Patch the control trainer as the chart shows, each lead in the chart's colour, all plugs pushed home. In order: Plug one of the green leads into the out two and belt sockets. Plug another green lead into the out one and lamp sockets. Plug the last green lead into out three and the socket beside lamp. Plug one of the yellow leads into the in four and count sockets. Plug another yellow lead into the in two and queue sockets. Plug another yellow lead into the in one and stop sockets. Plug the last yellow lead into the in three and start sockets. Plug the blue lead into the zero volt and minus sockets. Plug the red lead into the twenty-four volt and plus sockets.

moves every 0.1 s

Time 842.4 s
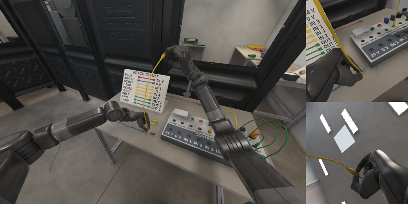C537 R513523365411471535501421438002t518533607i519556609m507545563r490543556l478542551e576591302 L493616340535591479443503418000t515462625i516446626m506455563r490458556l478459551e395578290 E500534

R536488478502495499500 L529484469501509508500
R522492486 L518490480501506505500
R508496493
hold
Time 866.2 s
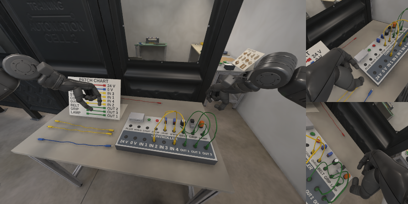C537 R567572339500600501477500597012t517527606i517566608m507543574r490541566l478539560e629549267 L436570335528594481448498414012t515473624i515434625m507457574r490460566l479461559e370555264 E500534

hold
hold
R501500499 L501500499
hold
hold
R501500499 L501499499
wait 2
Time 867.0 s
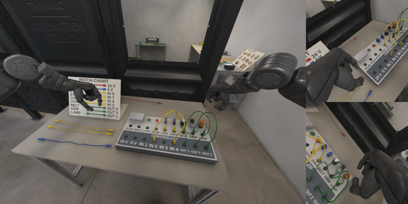C537 R567573339500600500477500597012t517527606i517566608m507543574r490541566l478539560e629549266 L437570335528594481448498414012t515473624i515434625m507457574r490460566l479461559e370555264 E500534

B500504501
B499516505
B499530509
B498542513
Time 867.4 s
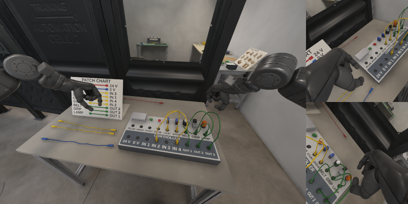C537 R566574339499600500477499597012t517527606i517566608m507543574r490541566l478539560e624549267 L436570335528594481448498414012t515473624i515434625m507457574r490460566l479461559e365555263 E500534

B498545514
B498542513
B498529509
R509501499500500501500 B499513504
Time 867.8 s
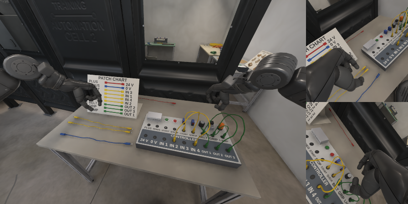C537 R568572339501600501477500597012t517527606i517566608m507543574r490541566l478539560e632549266 L437571335529594481448499414012t515473624i515434625m507457574r490460566l479461559e373555264 E500534

R510501499
hold
hold
hold
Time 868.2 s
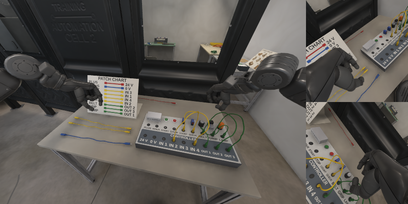C537 R567573339500600500477499597012t517527606i517566608m507543574r490541566l478539560e628549266 L437570335528594481448498415012t515473624i515434625m507457574r490460566l479461559e369555264 E500534

hold
hold
hold
hold
